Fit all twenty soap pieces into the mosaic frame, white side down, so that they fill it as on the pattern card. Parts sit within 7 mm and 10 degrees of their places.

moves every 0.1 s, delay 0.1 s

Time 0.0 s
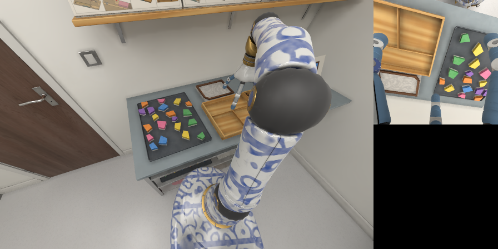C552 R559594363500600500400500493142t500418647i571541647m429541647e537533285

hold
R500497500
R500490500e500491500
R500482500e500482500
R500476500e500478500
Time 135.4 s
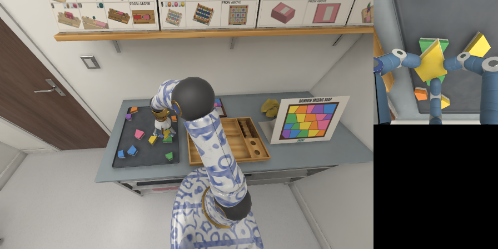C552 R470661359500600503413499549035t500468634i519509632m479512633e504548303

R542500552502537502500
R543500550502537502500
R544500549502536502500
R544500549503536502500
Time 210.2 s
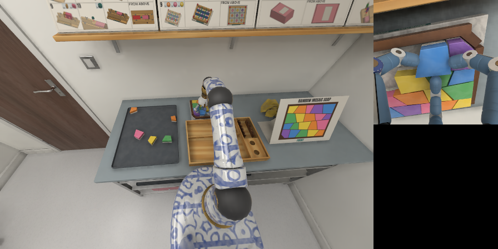C552 R530675416494600501417494556037t500466635i525514633m485508629e532580340

R500500500t500505498i494496497m504497497
Rt500501500i499500500m501500500
Rt500499501i501500500m499500500
Rt500498503i502501500m498501500
R500499500i503501500
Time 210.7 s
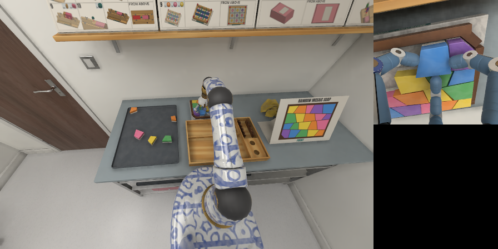C552 R530676416494600501417494556038t500466636i525515633m485509630e532580340

Rt500496504i504503503m492505501
Rt500496504i505503505m486508507
Rt500498501m487508507
Rt500502497m491505506
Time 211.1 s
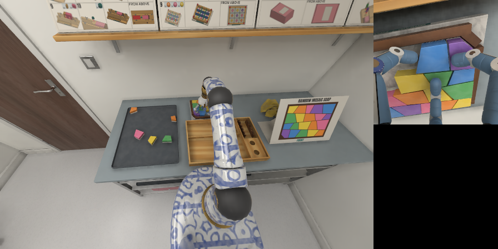C552 R530675416494600501417494556049t500462640i530517635m478513631e532580340

Rt500502497
Rt500502498
Rt500501499m498501501
Rt500501500m497502502
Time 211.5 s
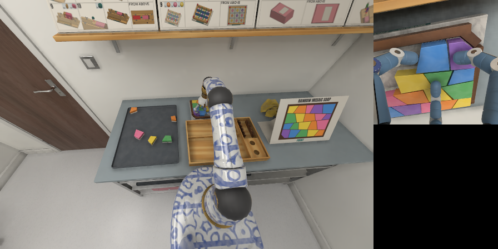C552 R530675416494600502417494556055t500463638i532518638m470517637e532580340

Rt500499500
Rt500499501
R500500500m497502501
R500497500
R500490500m497502502
R500485500499500498500m499500500
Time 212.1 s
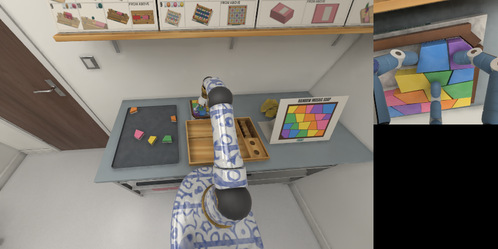C552 R530675416494600502417494556057t500463638i532518638m468519638e532580340

R499485500499500495500m501499500
R499489500499500495500m502499499
R499494500499500497500t500500499
hold
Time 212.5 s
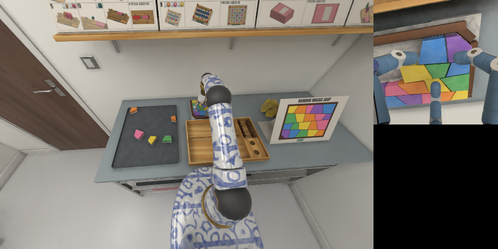C552 R530669416499600501417499556057t500463638i532518638m468518638e530578339

R500500500
hold
B500501500
B500505500
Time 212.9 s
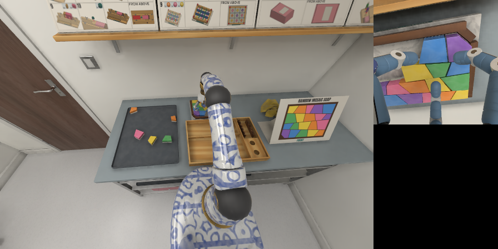C552 R530669416500600500417500556057t500463637i532518638m468518638e529578339

B500512500
B500520500
B500527500
B500533500
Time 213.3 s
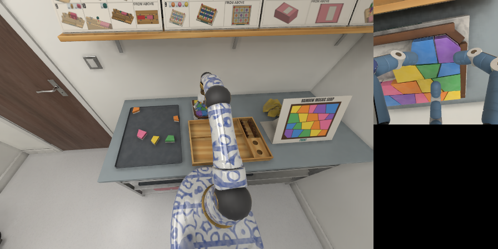C552 R530669416500600500417500556057t500463637i532518638m468518638e530578339

B499538500
B499543501
B500548501
B500551500
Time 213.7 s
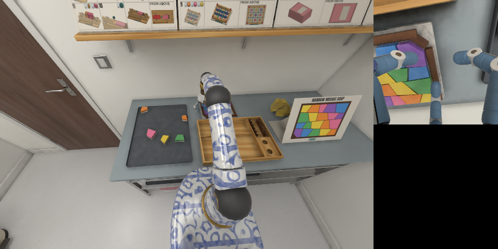C552 R530668416500600500417500556057t500463637i532518638m468518638e531578339

B499554500
B499555501
B500556501
B500555500
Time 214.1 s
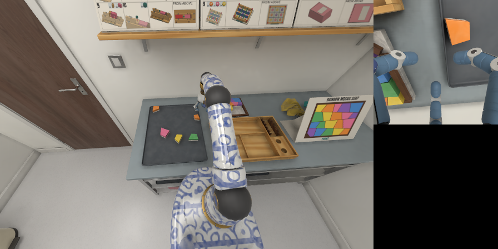C552 R530668416500600500417500556057t500463637i532518638m468518638e532578339

B500554500
B499551501
B499548500
B500544500
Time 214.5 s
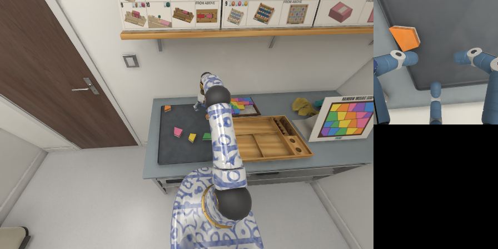C552 R530669416500600500417500556057t500463637i532518638m468518638e532578339

B500539500
B500533500
B500527500
B500521501
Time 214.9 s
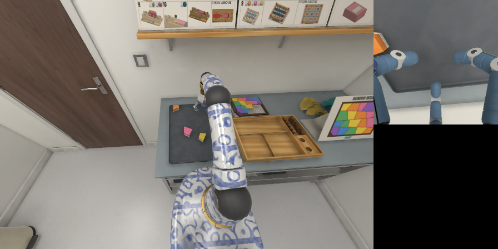C552 R530668416500600500417500556057t500463637i532518638m468518638e531578339

B500514501
hold
hold
hold
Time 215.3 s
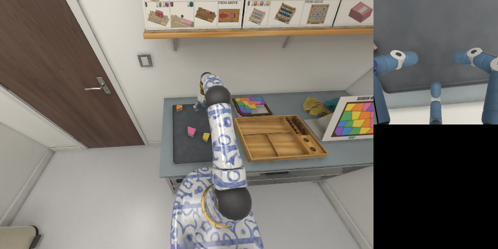C552 R530669416500600500417500556057t500463637i532518638m468518638e529578339

hold
hold
hold
R491499504501502500500t500501499i498499498m502499498
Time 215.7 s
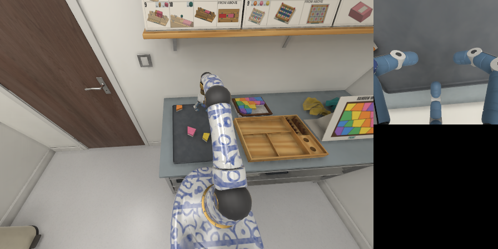C552 R530669416500600500417500556057t500463637i532518638m468518638e529578339

R479499509503504501500t500504496
R464499513504506502500t500503500i496498499m504498499
R453498518506509502500t500501500i498499498m501499498
R443500522507511502500t500502500i499500500m501499500
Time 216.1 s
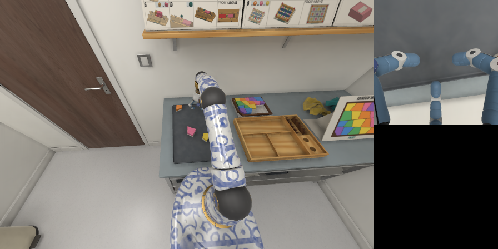C552 R518668420498600504422496562051t500466636i529517636m471517636e525580340

R439503524507511503500t500503500i495498498m504497498
R442507522507510504500t500500499i500500498m500500498
R448510518507509504500t500500499i500500499m501500499
R461510513505507503500t500503497i496498498m504498498
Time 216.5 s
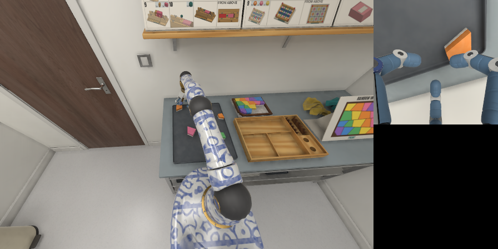C552 R494670430496599514433487573046t500468635i527516634m473515634e515593342

R475508509504504502500t500500499i500500499m500500499
R489505505t500499499i501501499m498501499
R496501502501501501500
hold
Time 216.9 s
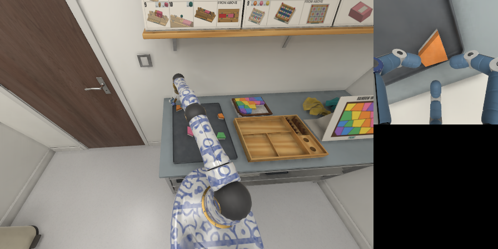C552 R484673433495598519437482576047t500468634i527516633m473516633e510604343

hold
R501507500
R500515500
R500518500
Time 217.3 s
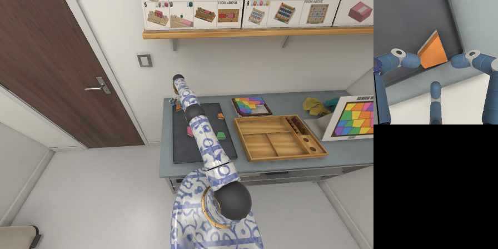C552 R484675433495598519438482576049t500467633i528516633m472516633e510606343

R499517500
R499515500
R499513500
R500508500
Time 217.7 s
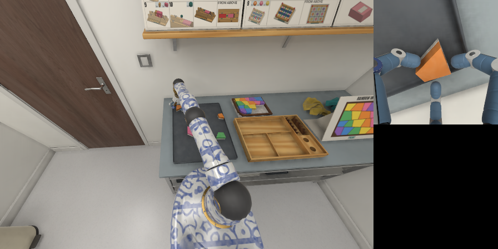C552 R484682433495598519438482576049t500467633i528516633m472516633e510610343

hold
hold
Rt500503500i498498500m503498500
Rt500505500i496497500m505497500
hold
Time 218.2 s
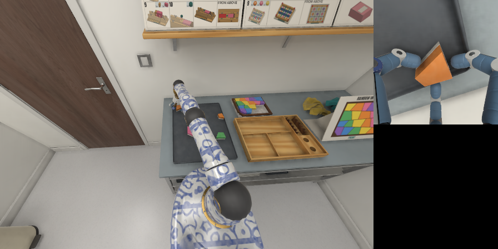C552 R484683433495598519438482576046t500469633i527516633m473516633e510611343

R500500500t500502499
Rt500502499i499499499m501499499
Ri499500500
Rm501499500
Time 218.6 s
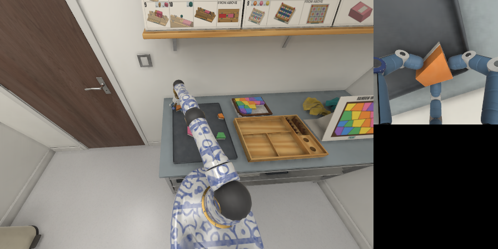C552 R484683433495598519438482576039t500472633i524514633m476514633e510612343

Rm501499500
R501500499
R503500492t500502500
R505499483i499499500
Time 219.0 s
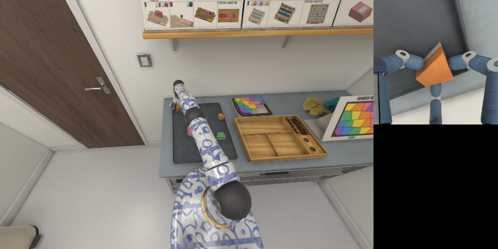C552 R484684432495598519438482576039t500473633i524514633m476514633e510611343

R507498476m502499500
R509498474m502499499
R509499476t500501499i499499499
R507499479
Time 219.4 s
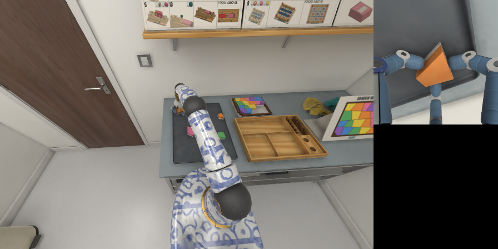C552 R487683423494598520438481576039t500473633i524514633m476514633e508590339

R504499488i499499499
Rm502498499
R501500499i499499499
hold
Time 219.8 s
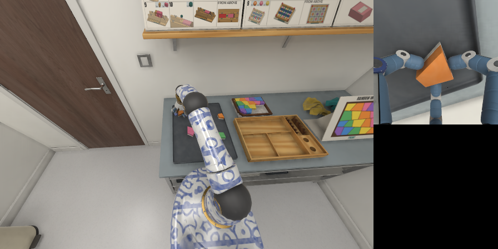C552 R489683419494598519438482576038t500473633i524513633m477514633e509583336

Rt500502499
hold
Rt500497499i502501500m498501500
Rt500496499i503502500m497501500
R499500500t500496499i504502500m496502499
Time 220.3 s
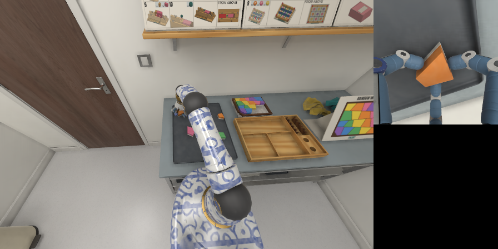C552 R489683418495598519438482576039t500472633i524513632m476514633e509583336

Rt500498500i502502500m497502500
R500498500
R501491500t500500501
R501485500
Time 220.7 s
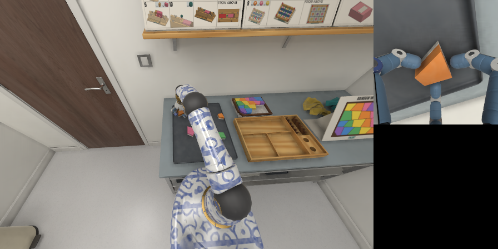C552 R489683419495598519438482576047t500468632i527516633m473516632e509583336

R501481500499501500500
R500482500497501500500
R499487501492502499500
R499492502489503497500
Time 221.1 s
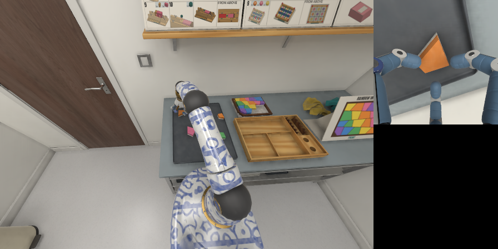C552 R489676419495598517438483577047t500469633i527516633m473516633e509581335

R499497502488504496500
R499499500490503497500
hold
R500500499498500500500
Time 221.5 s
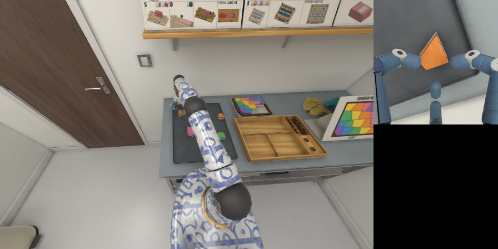C552 R489673419500600502442498581047t500469633i527516633m473516633e509594340

hold
hold
hold
R500508500t500499501i502501502m499501502
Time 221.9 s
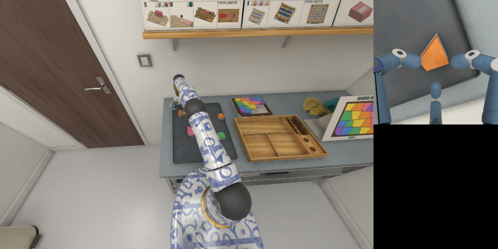C552 R489674418500600500442500581047t500469633i527516633m473516633e510596341

R500517501500499500500t500498502
R500519501t500498501
R500514500500499500500
R500508499
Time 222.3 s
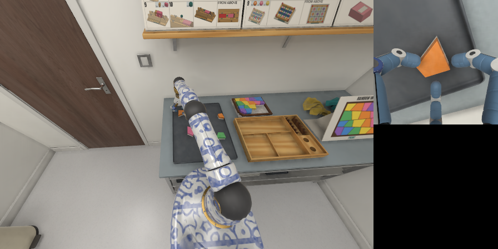C552 R489679419500600500441500581050t500467634i529517634m471517634e510599342

hold
hold
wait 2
Rt500503499i498499498m502498498
Rt500509499i493496498m507496498
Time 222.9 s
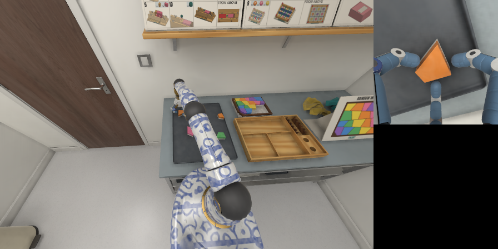C552 R489681419500600500440500580050t500467634i529517634m471517635e509600342

Rt500512499i490494499m510494499
Ri495497499m505497499
Rt500503499i500499499m501499499
Rt500506497i496497497m505497497
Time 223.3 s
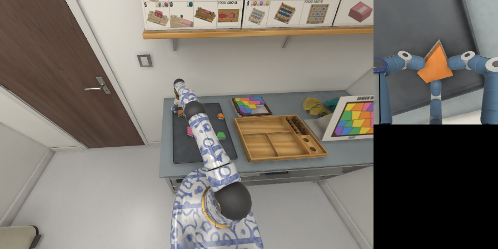C552 R489681419500600500440500580036t500475634i523514634m477514634e509600342

Rt500509495i491494494m509494494
Rt500511494i488493493m512492492
Ri489493494
hold
Rt500510495m512491493
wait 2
R501494500
R500486500
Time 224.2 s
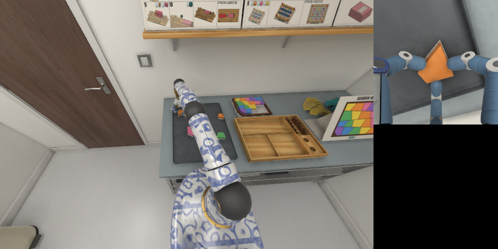C552 R489681419500600500440500580035t500476633i522513632m477515633e509600342

R500477500
R502473500500499500500
R510475501500493500500
R520481501500486500500
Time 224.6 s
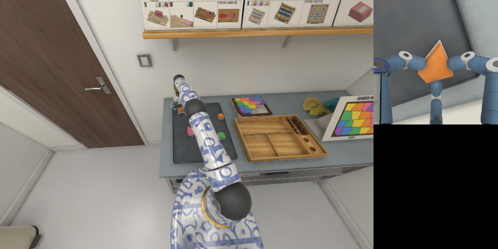C552 R489673419500600500440500580035t500476633i522513632m477515633e510596341

R536488502500476500500t500510494i489494495
R550493503500466500500
R561496505500458500500
R568497506500453499500e535493504
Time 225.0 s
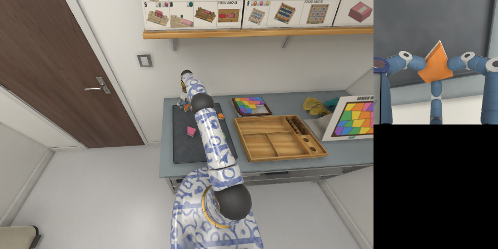C552 R503667420499600500416499555035t500476633i522514632m477515633e518588341

R570500506500451499500e536499504
R568503505500451499500e538504505
R565504504500454500500e537507504
R559504503500459500500
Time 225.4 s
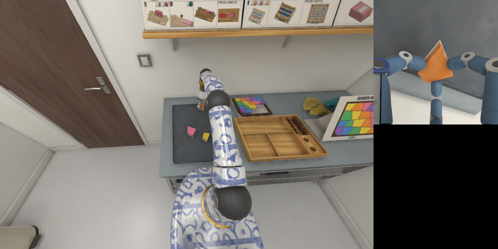C552 R532667422500600500401500487035t500476633i522514633m477515633e534586343

R544502503500469499500
R529501502500480499500
R514500501500490500500
hold
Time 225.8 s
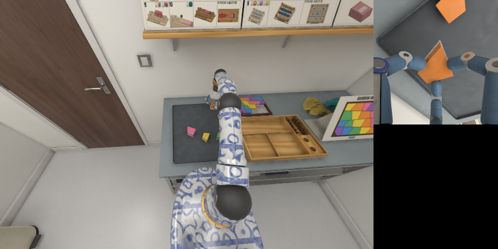C552 R552668424500600500418500443035t500476633i522514633m477515633e545591344

hold
R499499500501500499500
hold
hold
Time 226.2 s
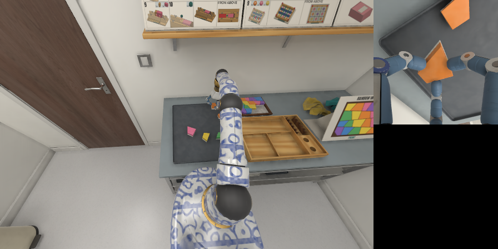C552 R553668424500600500420500440035t500476633i522514633m477515633e546591344

R500500500
B500496500
Ri490495494m511490492 B500489500
B500480500
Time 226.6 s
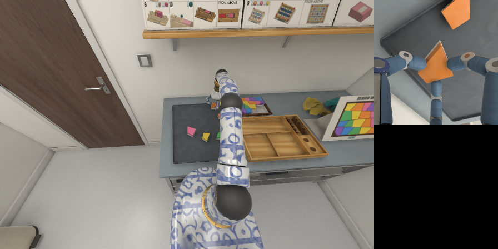C552 R553668424500600500420501440035t500476633i522514633m477515633e546591344

B500472500
B500464500
B500458500
B501452500
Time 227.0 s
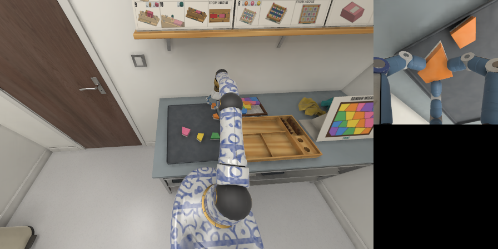C552 R553668424501600500420501440035t500476633i521514632m476514633e546591344

B501447500
Ri491494495m511491493 B500443500
B500441500
B500440500
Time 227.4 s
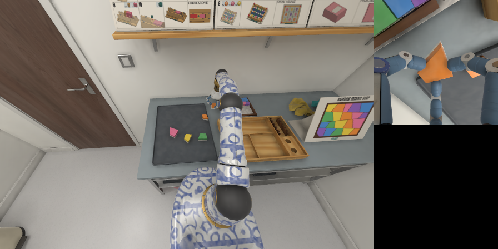C552 R553668424500600500420500440035t500476633i521514632m476514633e546591344

B501441500
B501442500
B500444500
B500448500
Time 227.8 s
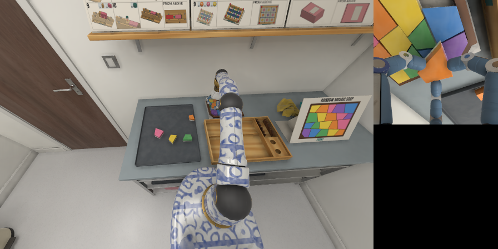C552 R553668424500600500420500440035t500476633i521514632m476514633e545591344

B500454500
B500460500
B500466500
B500473500
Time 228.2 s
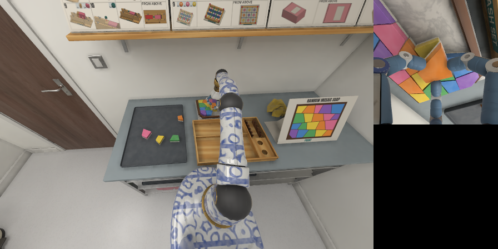C552 R553668424500600500420500440035t500476633i521514632m476514633e545591344

B500482500
B500491500
Rt500511494i492493496
hold
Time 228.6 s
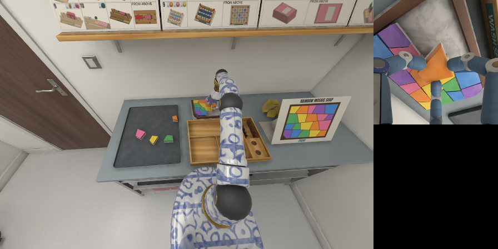C552 R553668424500600500420500440035t500476633i521514632m476514633e545591344

Rm512490492
hold
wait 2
R501500500
R504502499499499500500
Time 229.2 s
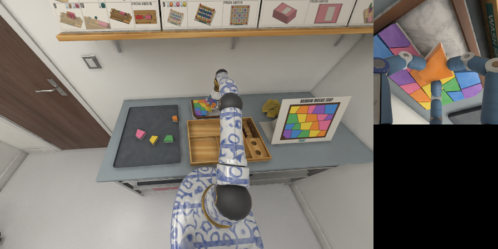C552 R553668424500600500420500440035t500476633i521514633m477514633e546591344

R506503499
R505502500499499500500
R504502500499499500500
R505502499
